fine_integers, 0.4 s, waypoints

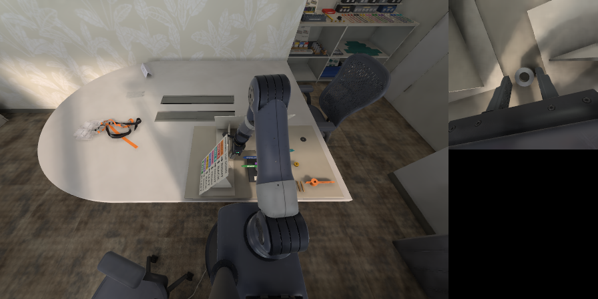R 502 104 41, 0 25 -97, 100 -3 0, 42. Base. Head 0 56. Camera 12 154 818, 56 0 -83, 0 -100 0
50241,10402,4063,-21196,-20586,-2615,4239,0,0,0,-15,9790

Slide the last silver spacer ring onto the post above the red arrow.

50189,10764,3057,-21205,-20582,-2624,4239,-2,23,0,-13,9791
